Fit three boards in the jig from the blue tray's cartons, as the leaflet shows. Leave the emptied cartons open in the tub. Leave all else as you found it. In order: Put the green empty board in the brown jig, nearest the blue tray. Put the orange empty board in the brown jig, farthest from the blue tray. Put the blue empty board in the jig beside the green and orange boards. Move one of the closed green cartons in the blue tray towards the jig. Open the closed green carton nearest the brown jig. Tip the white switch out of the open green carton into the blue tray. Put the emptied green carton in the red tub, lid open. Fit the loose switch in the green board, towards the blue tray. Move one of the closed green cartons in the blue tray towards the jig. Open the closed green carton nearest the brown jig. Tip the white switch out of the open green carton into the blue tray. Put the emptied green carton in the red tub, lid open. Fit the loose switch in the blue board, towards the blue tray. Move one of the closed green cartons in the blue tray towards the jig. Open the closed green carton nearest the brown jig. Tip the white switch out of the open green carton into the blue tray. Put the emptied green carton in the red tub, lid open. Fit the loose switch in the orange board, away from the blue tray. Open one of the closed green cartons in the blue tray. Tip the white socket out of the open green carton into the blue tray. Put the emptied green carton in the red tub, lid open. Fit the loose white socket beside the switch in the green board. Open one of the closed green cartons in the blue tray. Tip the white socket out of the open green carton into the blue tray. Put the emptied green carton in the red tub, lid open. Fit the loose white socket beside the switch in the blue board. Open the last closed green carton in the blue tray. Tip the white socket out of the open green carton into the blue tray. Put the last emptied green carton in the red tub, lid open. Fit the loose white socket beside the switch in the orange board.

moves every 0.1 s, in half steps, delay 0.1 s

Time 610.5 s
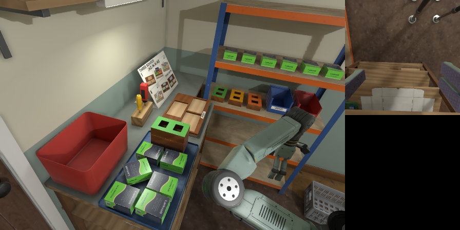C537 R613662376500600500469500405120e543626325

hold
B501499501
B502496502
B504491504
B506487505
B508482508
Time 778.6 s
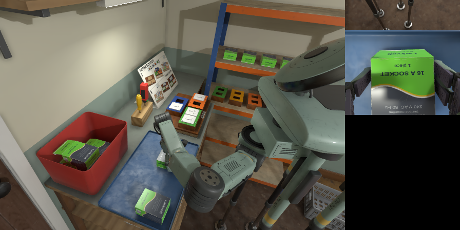C537 R515695404520598492466500406098e532627324

R494500501
hold
R500502500500500500500
R502500499
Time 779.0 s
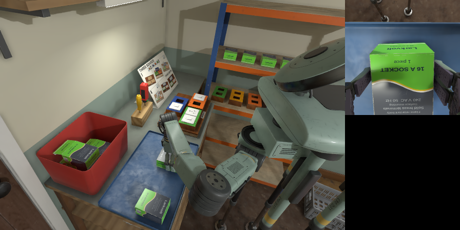C537 R514695404516599494466500406098e533627323

hold
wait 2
R500502500
hold
hold
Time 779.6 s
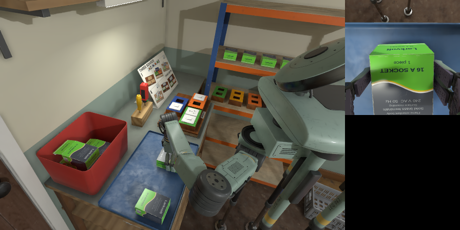C537 R514695404516599494466500406098e533627322

hold
R500500500500500500478
hold
hold
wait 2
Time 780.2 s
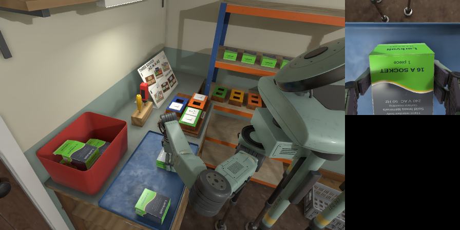C537 R514695404516599494466500406086e533627322

hold
hold
hold
R496496500503500505500
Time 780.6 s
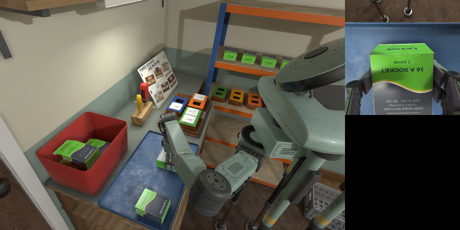C537 R514695404516599494466500406084e533627323

R484482500506500519500
R465472499510500529504
R439472503509500527500
R417482504506500519500
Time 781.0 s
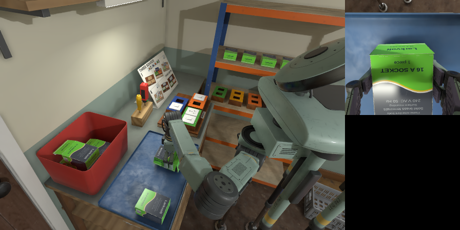C537 R507690404500600499466499406084e537626320

R403488507506500515500
R402490506504500516500
R406490505504500516500
R418492506507500521500
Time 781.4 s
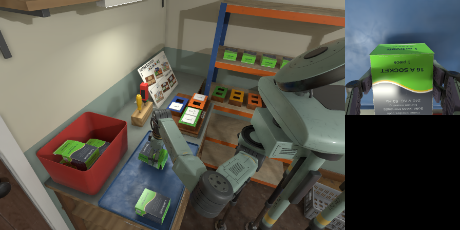C537 R487688405490599502466499406084e533628322

R444494502510498529500e514500488
R473494497512498537500
R497492495513500543500
R510494494516500548500
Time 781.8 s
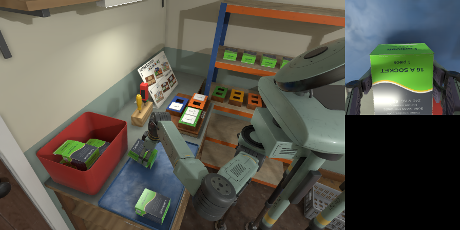C537 R480687405467594510467498406084e539628317

R518494495516500548500
R519494496517502541500
R512496498509502525500
hold
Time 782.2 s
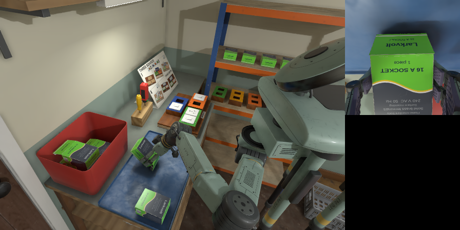C537 R483686404442580518467498406084e550633308

hold
hold
hold
hold
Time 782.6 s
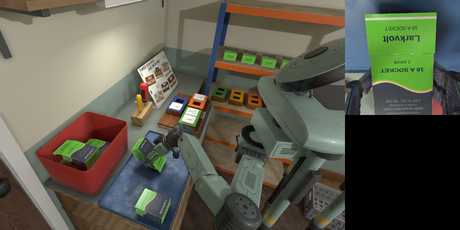C537 R483686404442580518467498406084e550633308

hold
hold
hold
hold
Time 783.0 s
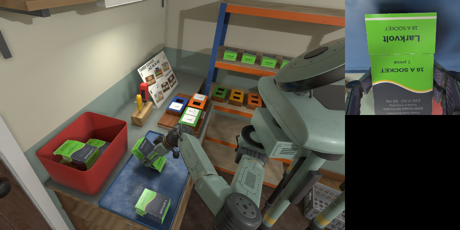C537 R483686404442580518467497406084e550633308

R487488505
R475474509
R470466512
R472464511
R473452509502496499500
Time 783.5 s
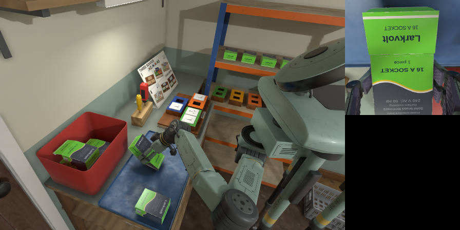C537 R478681406442580518467498406084e547630311

R474434508505492497500
R473414506514480492500
R468400509521468488500e478474526
R458390508530450480500e455490537
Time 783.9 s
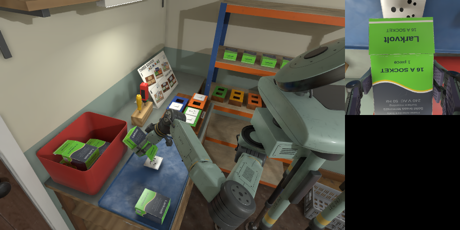C537 R473666407444581518477505403084e544624315

R450394510535438477500e446490547
R444396511541430474500e439488558
R442398512541426474500e437488566
R442398512541422474500e439484574
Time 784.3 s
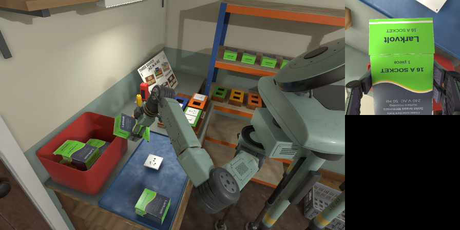C537 R463644409451585516523531408084e532622327

R442404512536420475500
R442414512534420476500
R442426512533418477500
R441452510529418479500
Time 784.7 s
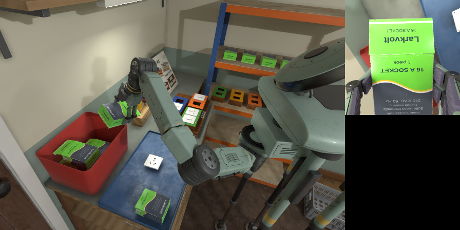C537 R451625412460590514573541446084e524613344

R441470510529416479500
R440488509528416480500
R441504510523416480500
R441528510521416481500
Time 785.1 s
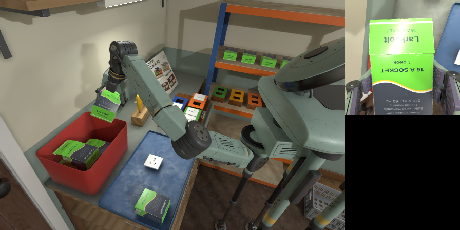C537 R439619414468594512595532505084e519608361

R444552511520418482500
R447584507518424483500
R451606507514430485500
R456624507511436487500
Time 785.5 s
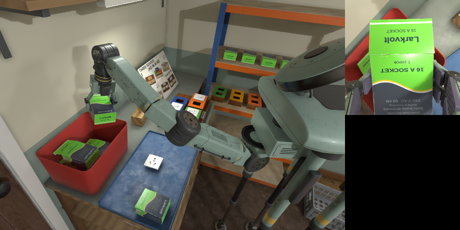C537 R428631416476597509579515559084e512615371

R460630507509440488500
R464632505508446491500
R469632506508452491500
R475624505507460492500
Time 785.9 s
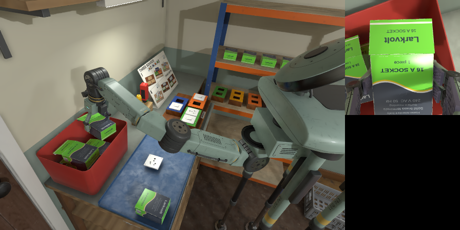C537 R420658417481598506549504587084e507627372

R481610504504470495500
R488586502503482498500
R496566500502492499500
R498536501
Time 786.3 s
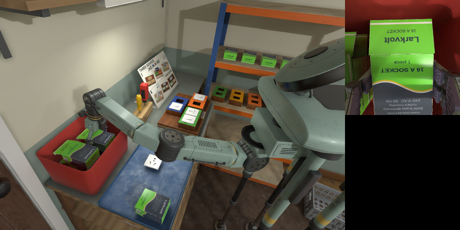C537 R417679418484598506532500595084e505636371

R500512500
hold
hold
R500502500500500500514
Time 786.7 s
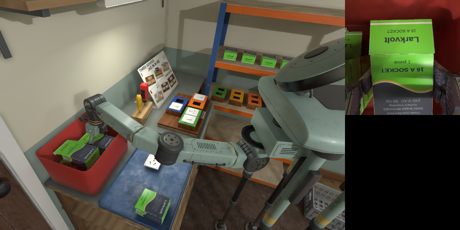C537 R417682418484598506532500595084e504637371

R500502500500500500510
hold
hold
R500498500
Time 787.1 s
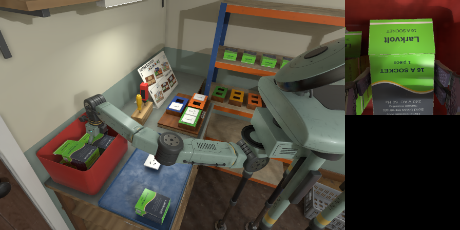C537 R417682418484598506532500595094e504637370

hold
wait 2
R502478499500502500500
R503438498500504500500
R512406498497514499500
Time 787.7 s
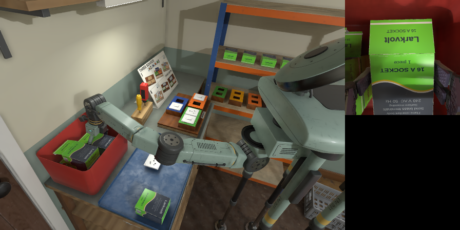C537 R417679418484598506532500595094e505635371

R526398497493532500500
R541402491491552501500
R555408487488570500500
R566422483486582499500
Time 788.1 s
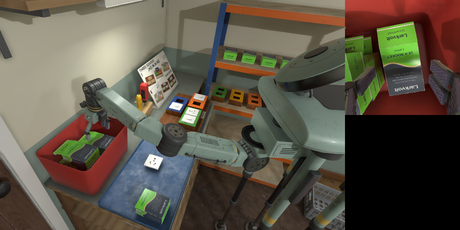C537 R423659416485599506556504583094e508625370

R570440485486588499500e520476454
R572464484487588498500
R569484484487588498500
R569498484487590498500
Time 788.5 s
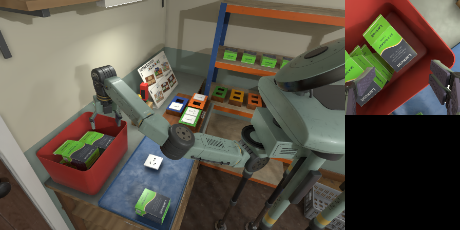C537 R437648414488599504593510535094e513621359

R572506484489590497500
R572510484491590496500
R569510484491586496500
R569512484490588494500
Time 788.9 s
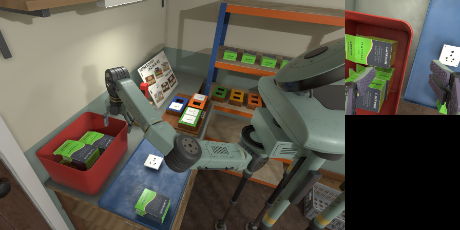C537 R451649410490599503595510472094e517622348

R572520484493590495500e522506453
R570536485493588495500e524510449
R569554484493588495500e526516448
R570572485494590494500e527524446
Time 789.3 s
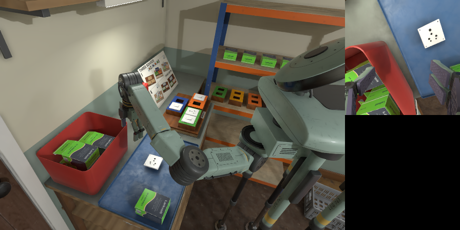C537 R466654407494600501560505420094e522625337

R569584484496588493500e523534448
R569586484496584493500e527528450
R565588486497582495500e524534457
R556582489497570495500e515542466
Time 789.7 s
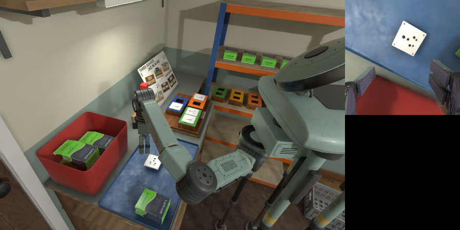C537 R480671404497600500502500400094e527631327

R542576492500552496500
R525556495501530497500
R511528499499514498500
R502506499
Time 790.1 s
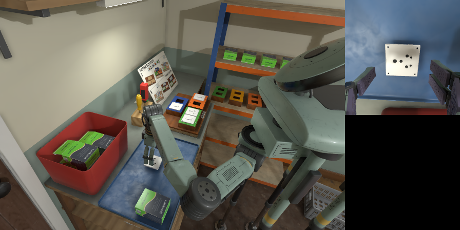C537 R488684403499600500470500405094e528638323

hold
hold
R500500500
R500504500
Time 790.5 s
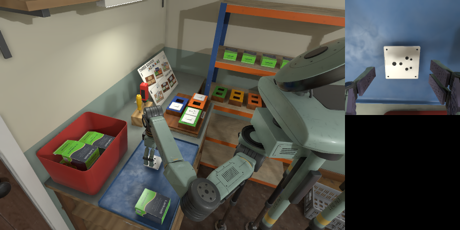C537 R488685403500600500469500405094e528638323

R503520501
R504536500502498499500
R503542501
R500538500
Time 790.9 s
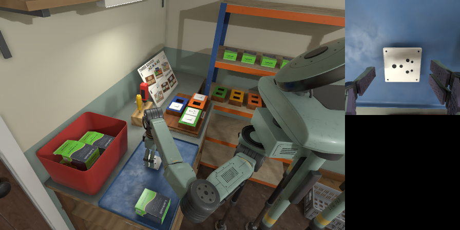C537 R488689403500600500470500405094e528641322

R500524500
hold
hold
hold
R500500500500500500460
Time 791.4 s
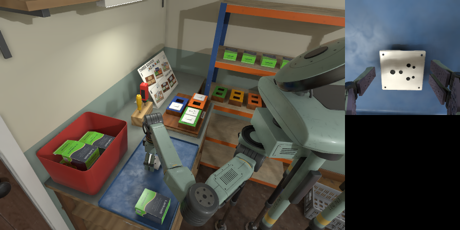C537 R488693403500600500470500405094e528643322

R500500500500500500460
R500500500500500500460
R500500500500500500460
R500500500500500500460
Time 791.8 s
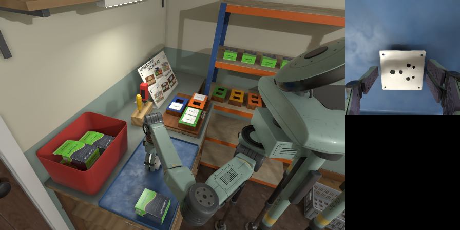C537 R488693403500600500470500405076e528643322

R500500500500500500490
R500500500500500500490
R500500500500500500490
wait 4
R504486516500494500500
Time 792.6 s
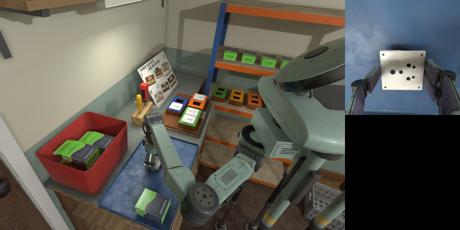C537 R488693403500600500470500405074e528643322

R512462541500486500500
R520450571503476501500
R528456597503466501500
R533466615504460500500
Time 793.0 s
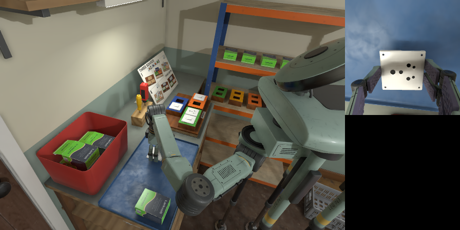C537 R492685415500600501486501401074e523636330

R537468624504456500500
R536472623507456500500
R536472623507456500500
R538472626506456499500
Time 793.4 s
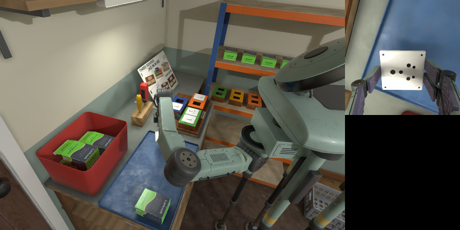C537 R499679441499600504517504402074e514628350

R537472624506456499500e468484608
R537472624506456499500e472494608
R536472627507454500500e481490612
R534472624506456499500e486498616
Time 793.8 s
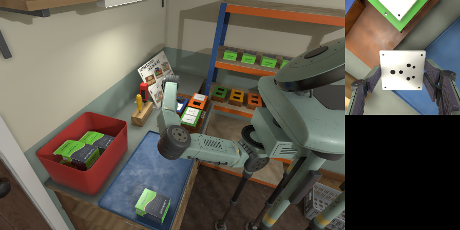C537 R506673467498600507547507412074e508624373

R537472624506456499500e493500617
R537474624508456498500
R535476625506456499500
R536480627508454498500e519506618
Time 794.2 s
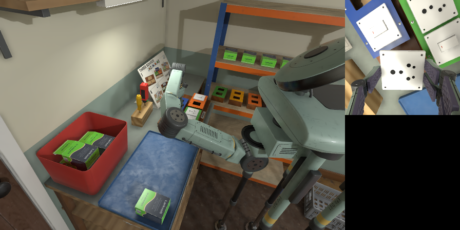C537 R513668492497599510572509431074e509622398

R536488627508454498500e525516620
R536500623508456498500
R532510613508460498500
R526524594506468499500
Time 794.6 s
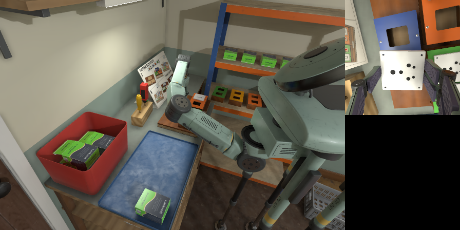C537 R521667517496599513590509457074e515624421

R515542567506476499500
R507540537504486500500
R501522513
hold
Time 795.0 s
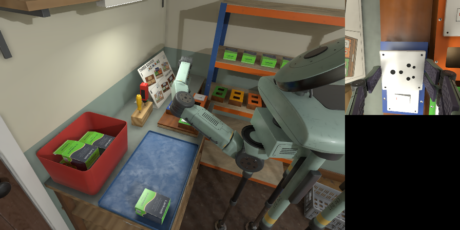C537 R523674527495599515594509468074e518627429

hold
hold
hold
R499502498
R500506500
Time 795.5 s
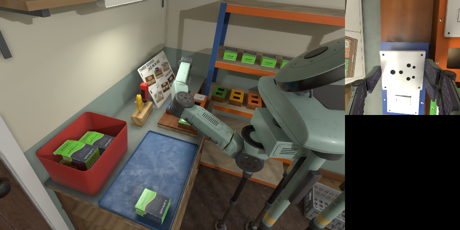C537 R523674527495599515594510468074e518627429

R500510500
R500512500
R501508497
R503504494
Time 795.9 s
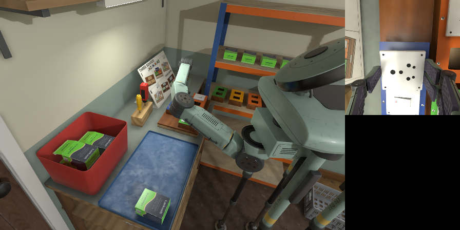C537 R523676527495599515594510468074e517628429

R503502494496500500500
R500504500489500497500
R499506505483500494500
R497510506483500494500
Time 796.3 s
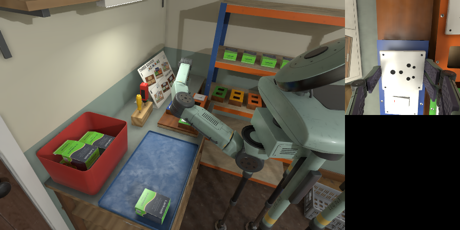C537 R523677527497600508594505467074e519629432

R499510505485500495500
R499510505492500498500
R499510503495500499500
R499510503
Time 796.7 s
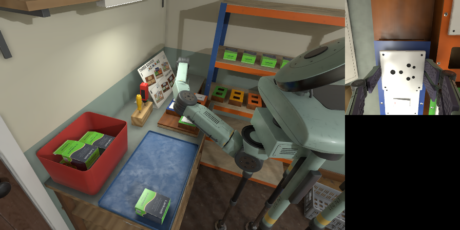C537 R523679528500600501594500467074e522631438

R498512501
R500512500
R500512500
hold
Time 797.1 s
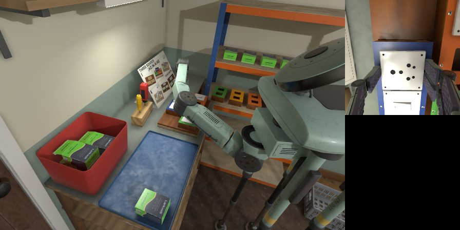C537 R523682528500600500594500467074e522632438

hold
hold
R500502500500500500521
hold
hold
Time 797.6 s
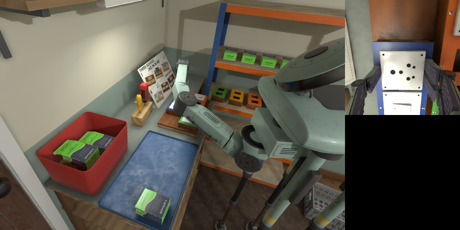C537 R523682528500600500594500467077e522632438

hold
hold
hold
hold
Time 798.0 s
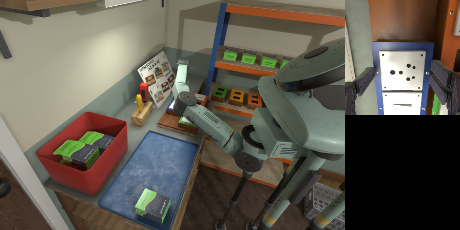C537 R523682528500600500594500467095e522632438

hold
R497492490500496500500
R491476464500490500500
R482466432500480500500
R475474399500472500500
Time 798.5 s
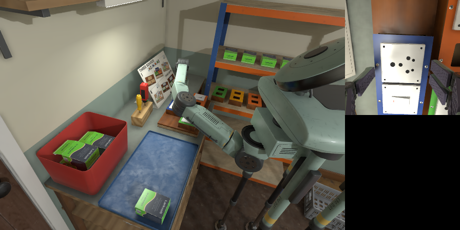C537 R521678521500600500596500474096e518629431

R470488383499466498500
R468498371499464498500
R468498371499464498500
R468500368499462498500
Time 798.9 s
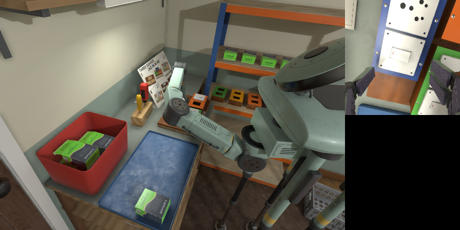C537 R515677496499600501600501497095e509625406

R467500367497462499500
R468502368497462499500
R468500371498462497500
R468502371498464497500
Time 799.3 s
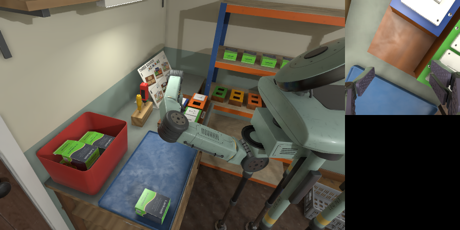C537 R509677469499600501597500524096e508622378

R467504369497462499500
R468504368497462499500
R468504371499464498500
R468504371499464498500e545510385
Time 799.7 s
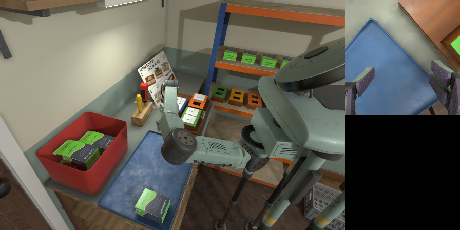C537 R503677443500600501587500548096e515622353

R467504367497462499500e554510389
R468504368497462499500e560510396
R467504369497462499500
R468504371499464498500
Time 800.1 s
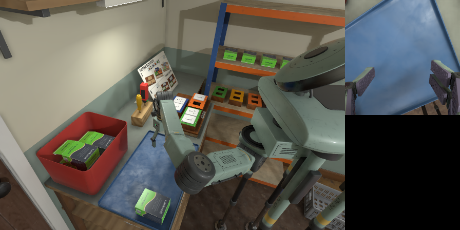C537 R496678416500600500571500570096e527624331

R468504371500464500500
R469504373498464501500
R468504371498462501500
R467506369497462499500
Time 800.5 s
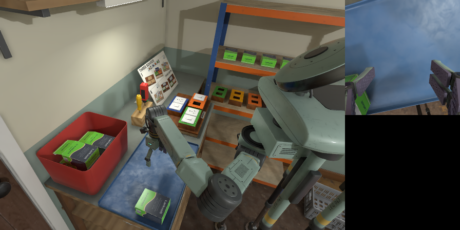C537 R490679389500600501551500586096e543626315

R468506371499464498500
R470504374498464501500
R470506379498464501500
R473510389498468501500
